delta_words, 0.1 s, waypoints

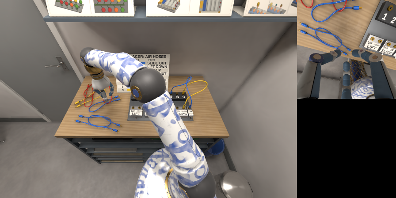R -241 518 454, 0 100 0, 98 0 -22, 31, tips 0 -23 147, 20 12 146, -20 12 147. Base. Head 0 50. Camera 734, 0 77 64, 100 0 0

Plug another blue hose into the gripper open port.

R away 1 tipaway 0i500500500m500500500 B500526499 E499500
